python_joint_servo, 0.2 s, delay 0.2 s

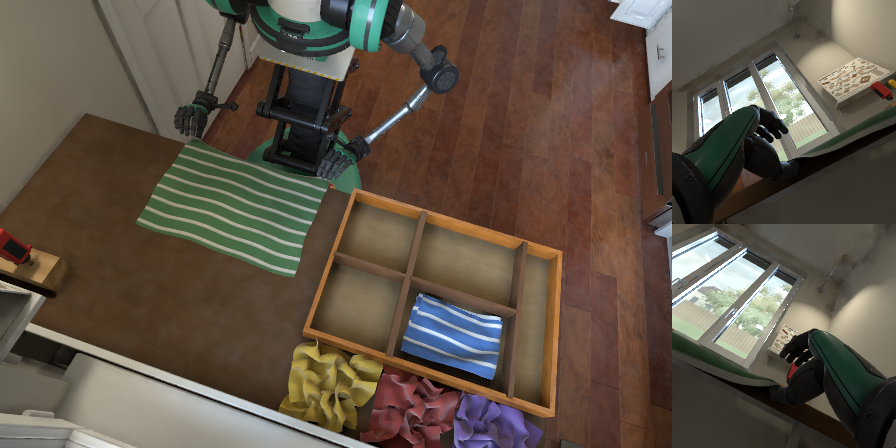R joints -32 14 5 104 -3 56 18, 366 -240 756, 94 26 -21, 20 5 98, 46, tips 15 17 124, 21 78 126, 4 77 125, -13 78 122, -28 82 110. L joints -18 46 -35 105 -133 -66 153, 370 179 755, 95 -25 -21, -20 5 -98, 46, tips 15 -17 125, 21 -78 126, 4 -77 125, -12 -78 122, -27 -82 109. Torso joints 191. Base. Camera 1046 360 1764, -47 -8 -88, -30 95 7
right.servo_j([-0.564, 0.246, 0.086, 1.810, -0.047, 0.981, 0.308])
right.gripper.move(0.046)
right.move_thumb(0.015, 0.017, 0.124)
right.move_index(0.021, 0.078, 0.126)
right.move_middle(0.004, 0.077, 0.125)
right.move_ring(-0.013, 0.078, 0.122)
right.move_little(-0.028, 0.082, 0.110)
left.servo_j([-0.311, 0.805, -0.617, 1.841, -2.329, -1.154, 2.671])
left.gripper.move(0.046)
left.move_thumb(0.015, -0.017, 0.125)
left.move_index(0.021, -0.078, 0.126)
left.move_middle(0.004, -0.077, 0.125)
left.move_ring(-0.012, -0.078, 0.122)
left.move_little(-0.027, -0.082, 0.109)
torso.move(0.191)
base.move(0.000, 0.000, 0.000)

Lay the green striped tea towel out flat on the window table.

right.servo_j([-0.552, 0.245, 0.081, 1.781, -0.048, 0.997, 0.306])
right.gripper.move(0.032)
right.move_thumb(0.015, 0.023, 0.124)
right.move_index(0.021, 0.069, 0.126)
right.move_middle(0.004, 0.069, 0.125)
right.move_ring(-0.013, 0.069, 0.122)
right.move_little(-0.028, 0.078, 0.110)
left.servo_j([-0.299, 0.796, -0.627, 1.812, -2.338, -1.165, 2.683])
left.gripper.move(0.032)
left.move_thumb(0.015, -0.022, 0.125)
left.move_index(0.021, -0.069, 0.126)
left.move_middle(0.004, -0.069, 0.125)
left.move_ring(-0.012, -0.068, 0.122)
left.move_little(-0.027, -0.075, 0.109)
